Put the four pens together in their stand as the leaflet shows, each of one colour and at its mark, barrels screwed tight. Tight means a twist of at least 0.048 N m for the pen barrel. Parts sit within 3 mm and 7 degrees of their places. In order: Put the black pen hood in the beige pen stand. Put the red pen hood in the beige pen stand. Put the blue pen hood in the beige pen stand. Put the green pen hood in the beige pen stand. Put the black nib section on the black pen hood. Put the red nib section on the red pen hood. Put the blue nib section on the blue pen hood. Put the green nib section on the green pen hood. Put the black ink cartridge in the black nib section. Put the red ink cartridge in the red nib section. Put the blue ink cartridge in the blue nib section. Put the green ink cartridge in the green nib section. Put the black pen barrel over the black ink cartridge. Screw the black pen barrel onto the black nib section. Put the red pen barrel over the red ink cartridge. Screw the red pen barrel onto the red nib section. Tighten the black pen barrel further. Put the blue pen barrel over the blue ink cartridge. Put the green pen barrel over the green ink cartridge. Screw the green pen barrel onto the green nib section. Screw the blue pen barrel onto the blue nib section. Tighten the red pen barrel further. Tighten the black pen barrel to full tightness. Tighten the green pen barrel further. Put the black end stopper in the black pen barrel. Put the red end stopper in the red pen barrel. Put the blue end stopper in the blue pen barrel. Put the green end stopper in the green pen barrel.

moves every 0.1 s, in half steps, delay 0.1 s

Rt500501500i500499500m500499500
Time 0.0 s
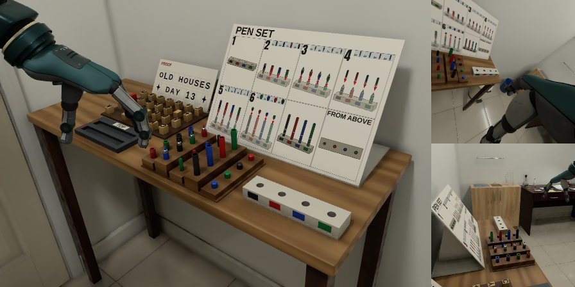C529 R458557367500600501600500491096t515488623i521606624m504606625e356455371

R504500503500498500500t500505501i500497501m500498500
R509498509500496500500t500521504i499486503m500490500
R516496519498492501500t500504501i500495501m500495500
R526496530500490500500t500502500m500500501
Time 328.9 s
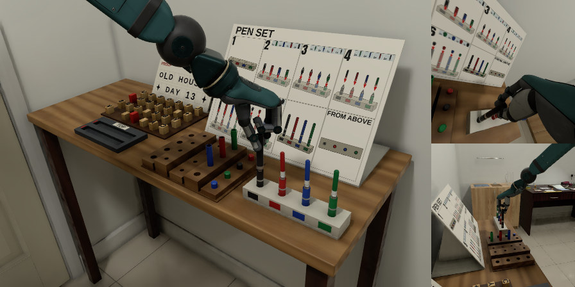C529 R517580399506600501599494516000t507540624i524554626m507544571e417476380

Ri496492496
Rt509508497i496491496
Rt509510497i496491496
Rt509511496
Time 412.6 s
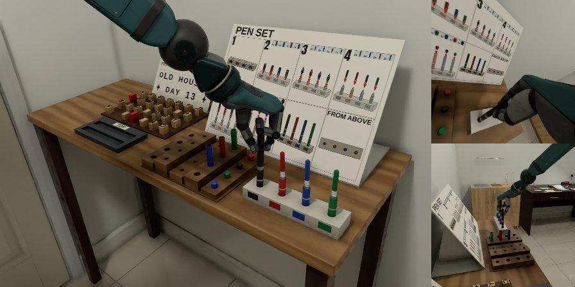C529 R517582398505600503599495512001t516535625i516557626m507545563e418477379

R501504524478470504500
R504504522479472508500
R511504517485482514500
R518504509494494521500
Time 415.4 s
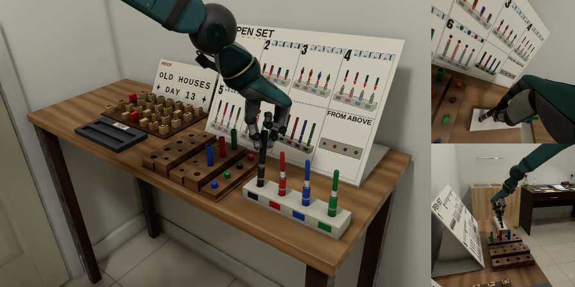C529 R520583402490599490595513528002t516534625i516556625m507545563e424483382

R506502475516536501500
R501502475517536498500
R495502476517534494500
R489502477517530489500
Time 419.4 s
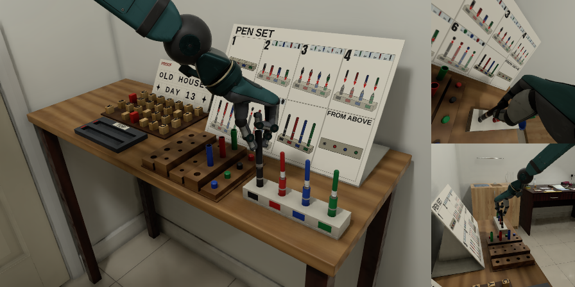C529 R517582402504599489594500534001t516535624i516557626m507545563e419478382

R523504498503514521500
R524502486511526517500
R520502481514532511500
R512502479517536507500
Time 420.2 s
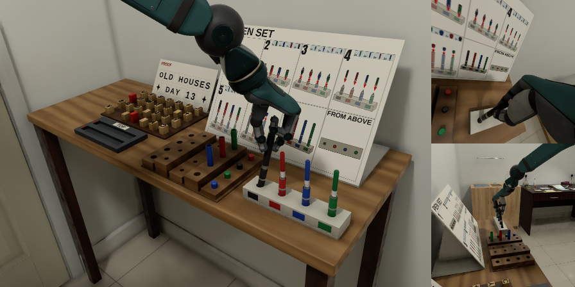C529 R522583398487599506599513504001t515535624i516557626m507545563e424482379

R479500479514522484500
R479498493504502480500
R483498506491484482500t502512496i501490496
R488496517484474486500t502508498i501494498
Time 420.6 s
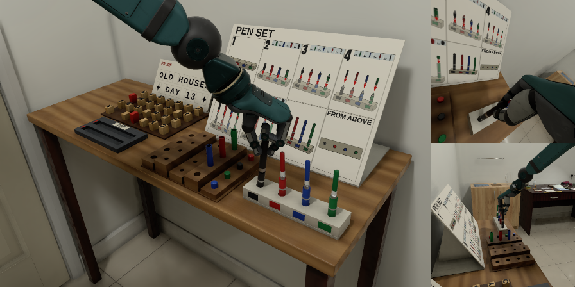C529 R518583395498599514600503494001t515535624i516557626m507545563e420478378

R492496520481470489500t502507498i501495498
R495498522480470492500i501494498m500500501
R498500523480470496500
R499502525479468502500i501493498
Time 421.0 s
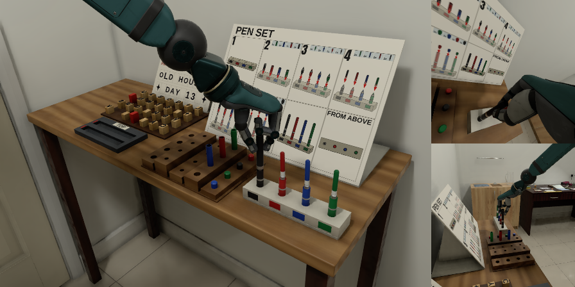C529 R517582399505600502599495514002t517535624i516558626m507545563e418477379

R502502523478470504500t500508498
R506504522481474511500i501492498
R511504517486482516500
R519504506498500519500
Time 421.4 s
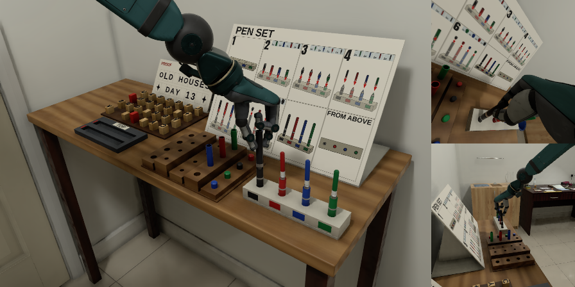C529 R517582402503599488594501535001t516535624i516558626m507545564e419478382

R523502493507518519500t500510497i501491497m500500499
R521502483514530515500t501512496
R516502479516534510500t501514496i501491497
R511500477516536506500t502516495i502490496
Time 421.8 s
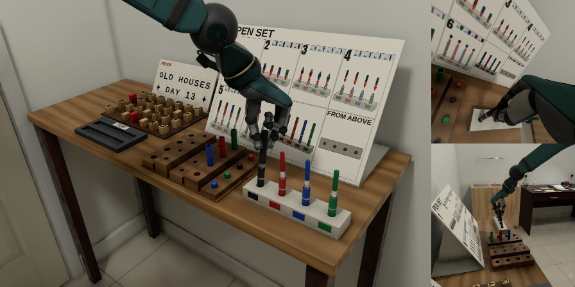C529 R520583402489599490595513528002t516534625i516556625m507545563e424483382

R506500475516536501500i502489496
R499500476517534498500
R490498476517532494500
R483500479515526486500
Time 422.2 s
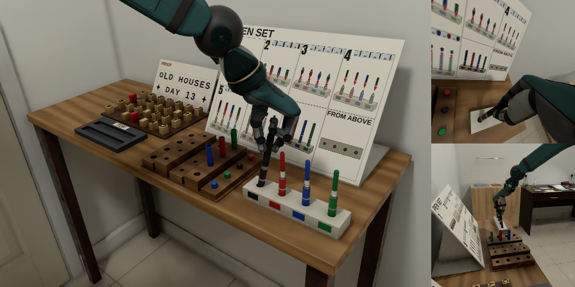C529 R521583398487599505599513505001t516535624i516557625m507545563e424483380

R479500484513518480500
R481498498502498481500t501512496i501490496
R488498512489480483500t501508498i501493498
R492498520482470486500t501507498i501495498
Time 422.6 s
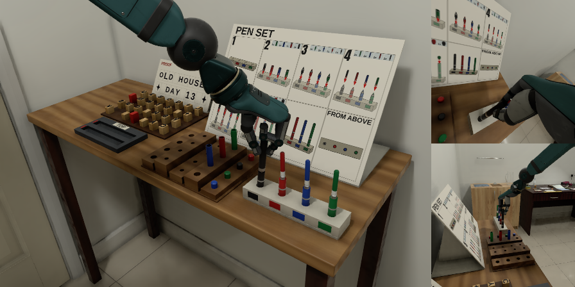C529 R518582396499599513600502494001t516535624i516557625m507545563e419478378

R492498520480470490500i501494498m500500501
R494498521479470494500
R497500521479470499500m500499502
R501502524479468502500
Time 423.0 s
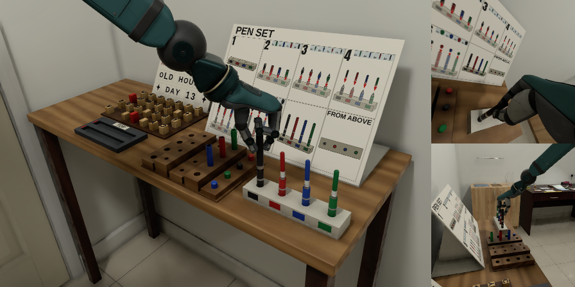C529 R517582399506600501599494516002t516535624i516558626m507545564e418477380

R504502522478470506500
R511502517484478512500
R518502514489488519500
R521502503501506520500
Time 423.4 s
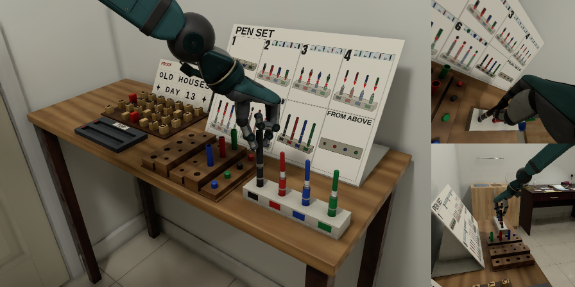C529 R518582403501599486593504537001t516535624i516558626m507544565e421480382

R522500491509522518500t500509498i501492498m500500499
R518500482515532513500t501512497m500501499
R515500480515534508500t501514496i501492498m500501498
R507500479515536504500t503516495i502492497
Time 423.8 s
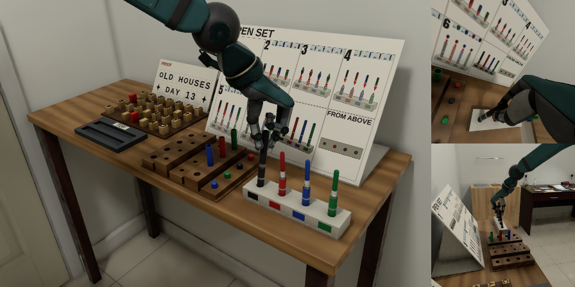C529 R521582401489599491596513526002t515533625i516556625m507544564e424483382

R505500478516534501500t504517494i502490496
R502500486511522499500
Rt503515495
Rt503512496
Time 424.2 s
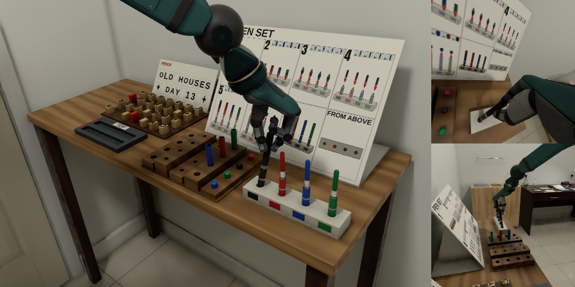C529 R522583398486599504599514507000t515536624i517556625m507545563e424483380

Rt503513496i501489496
Rt503512497i501491497
Rt503508498i501495499
Rt503507498i501497499
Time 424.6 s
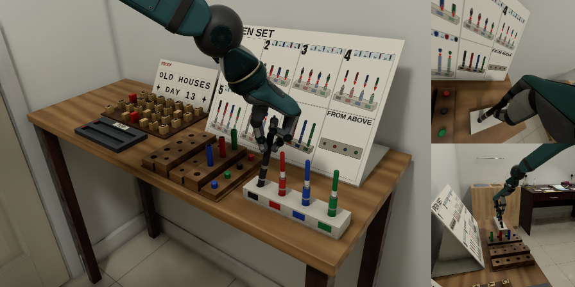C529 R522582398486599504599513506000t515536624i516556625m507545563e424483380

Rm500500501
Rt502507498i500496498
Ri500495498
Rt502509497i501494498
Rt502508498i501495499
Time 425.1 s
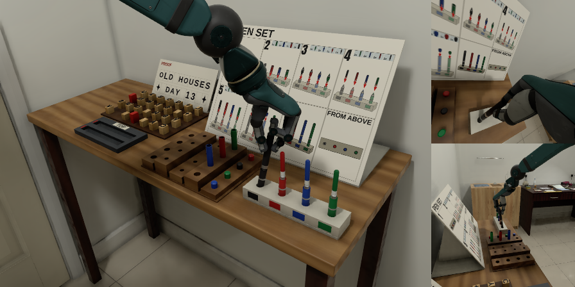C529 R522582398486599504599513506000t516536624i516557625m507545564e424483380

Rt501507498i500496499
Rt501508497i500494498
R497500499501500497500t501507498i500495498
R496500500500500496500i501496499
R493500499501500493500
R490500498501500488500m500499501
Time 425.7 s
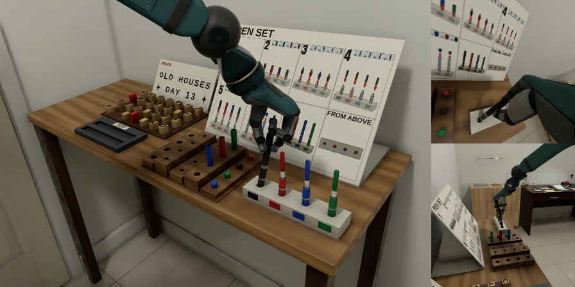C529 R521582398488599504599512506000t516536624i516557625m507545564e424482380

R486500498502500486500t501506498
R484498499502500486500
R484500499502498486500
R486498498500498487500
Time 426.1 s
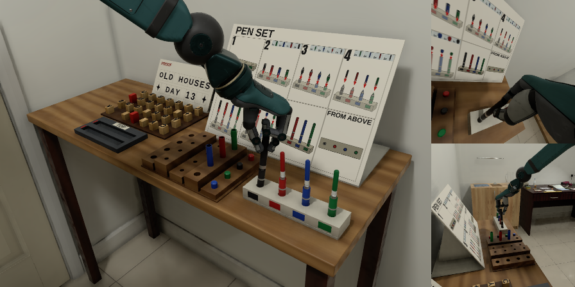C529 R519582398497600506600502506000t516537624i516558626m507544565e420479379

R490500498500500491500
R495498498501500493500
R497500499
Rt501505499i500494498
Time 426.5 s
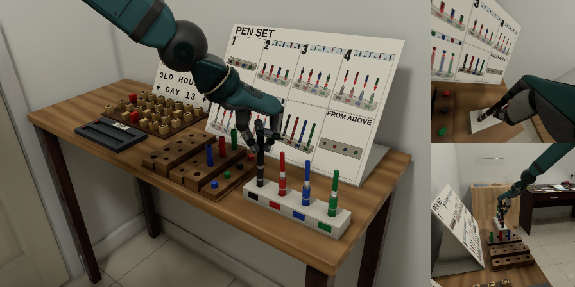C529 R517582397505600506600494507000t516537624i516558626m507544565e417476379

hold
hold
hold
hold
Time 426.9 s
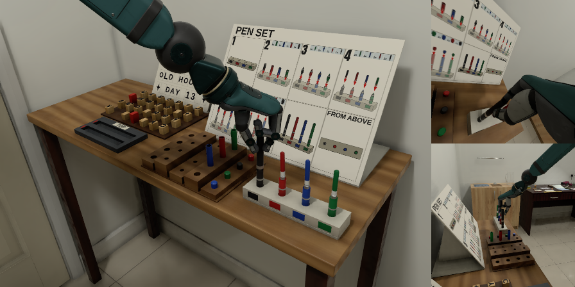C529 R517582397505600506600494507000t516536624i516557626m507544565e417476379

R499502503t500504499i500496499
Rt500501500i500499500
R500502500t500499500i500501500
Rt500497500i500503500
Rt500495500i499505500
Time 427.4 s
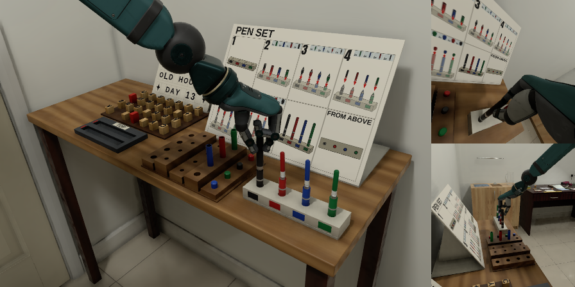C529 R517582398505600506600494507001t516535625i516558626m507544565e418477379

Rt499489500i499512500m500499503
Rt499491500i499509500m500498504
Rm499500507
hold
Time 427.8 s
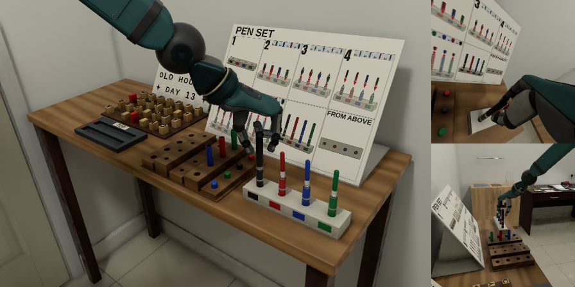C529 R517582398505600506600494507015t515525625i515569626m507543568e418477379

hold
Rm500500502
Rm500500502
R500498500
R500494500498498501500
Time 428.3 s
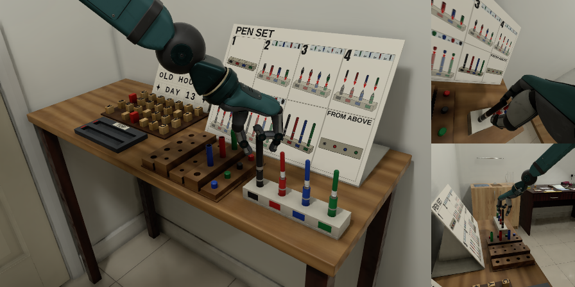C529 R517582398505600506600494507017t515524625i515570626m506543573e418477379

R499490503497496499500
R499486503497496499500
R499482503497496499500
R500476504497496499500
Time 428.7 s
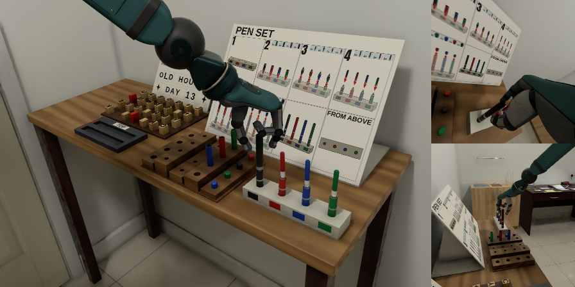C529 R517580398506600505599494510017t515524625i515570626m506543574e417476379

R500474504497496499500
R500474504496496500500
R499478503496494502500
R499480503496496500500
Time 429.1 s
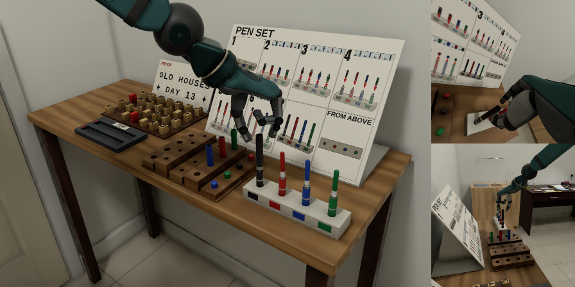C529 R517575399506600502599494514017t515524625i515570626m506543574e414474379

R499484503497496499500
R498492501
hold
R500500500
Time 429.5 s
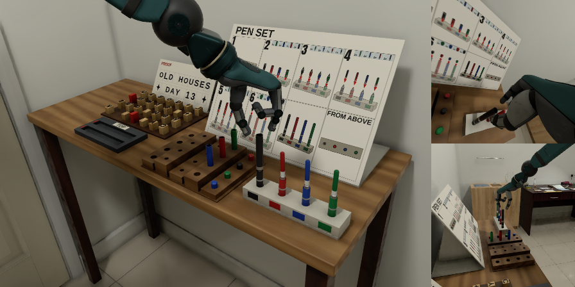C529 R517572399506600501599494515017t515524625i515570626m506543574e413473379

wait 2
R504498498501502497500
R508496494
R511496486504506494500
R515496481504508489500
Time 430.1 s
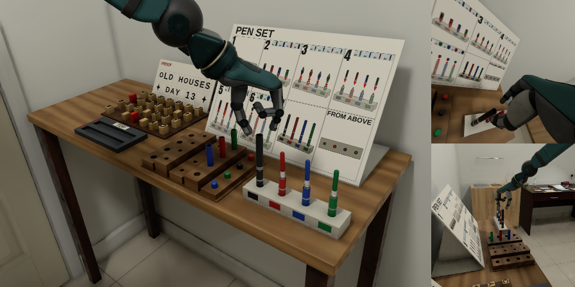C529 R517572398507600502599493514017t515524625i515570626m506543574e413473379

R520498477505508487500
R522502476506510486500
R523504478507510488500
R519504480505508488500
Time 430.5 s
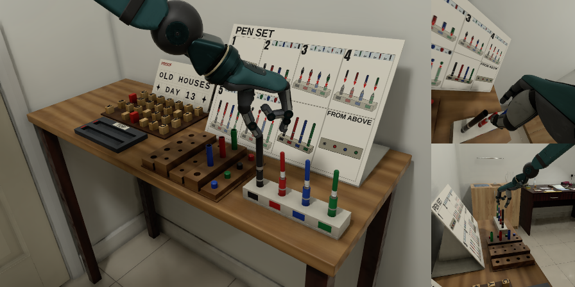C529 R522572394516599505598484508017t515524625i515570626m506543574e414473377

R514504484504506489500
R510506488503504492500
R506504495
hold
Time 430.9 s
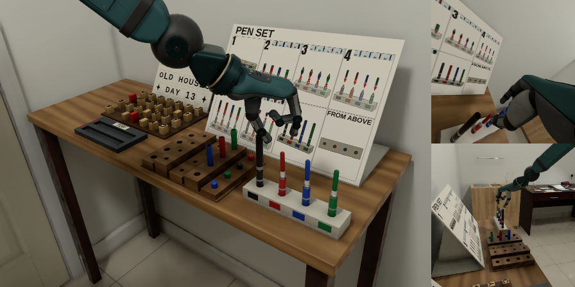C529 R525573391523597507597477503017t515524625i515570626m506543574e416475376

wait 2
Rt504502500i500502500m500500501
Rt527514498i500519500m499500514
Rt547534485i503549491m498529546
Rt546552469i506560479m497582544
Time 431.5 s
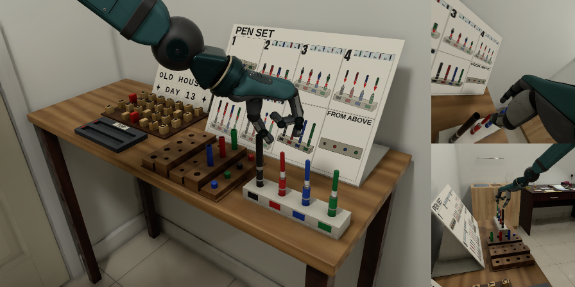C529 R525573391523597507597477503017t524527625i515575626m506543578e416475376

Rt521559457i510547475m499601513
Rt495548463i509527479m500575485
Rt486530476
Rt494510491i501501500m501507495
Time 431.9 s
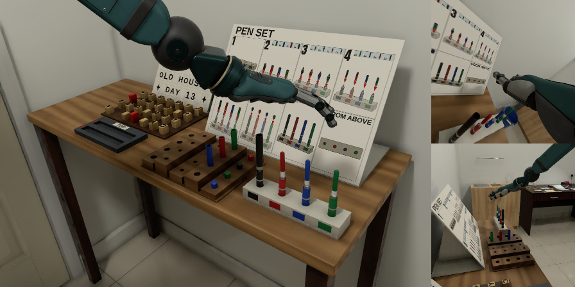C529 R526573391523597507597477503033t568591583i524638602m504640614e416475376

Rt496495505i494477519m500479513
Rt494479513i491445530m500431515
Rt483465513i492420521m501404481
Rt471457503i497435507m502425454
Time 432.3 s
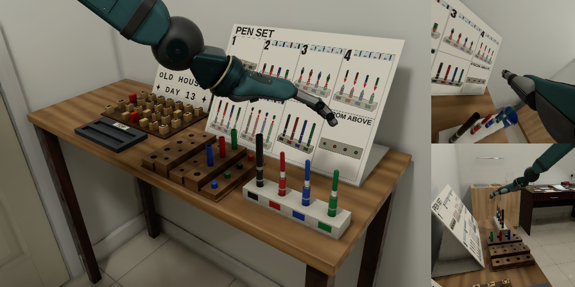C529 R525573391523597507597477503000t555589585i518605624m504598626e416475376

Rt470461495i501463498m502467455
Rt481477494i501487498
Rt491489497i500495499m500499493
Ri500498500
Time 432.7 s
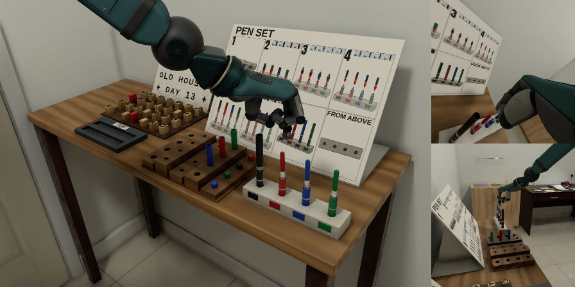C529 R525573391523597507597477503000t525549583i517554626m506543577e416475376

R500502500t498498499i500497499
R502506499t498498498i500497499
R502512499i501497499
R502518499
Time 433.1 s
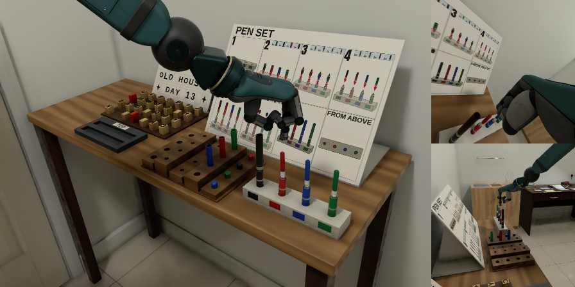C529 R526573391523597507597477503000t522545581i517550625m506543575e416475376

R500518500i500499500
R500516500i500499500
R500510500
hold
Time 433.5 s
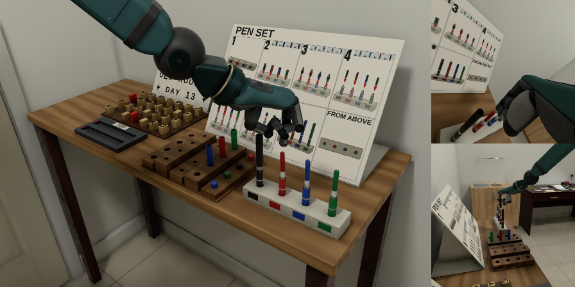C529 R526577391523597507597477503000t521544580i517548625m506543575e418477376

hold
hold
R500500500i500501500
hold
hold
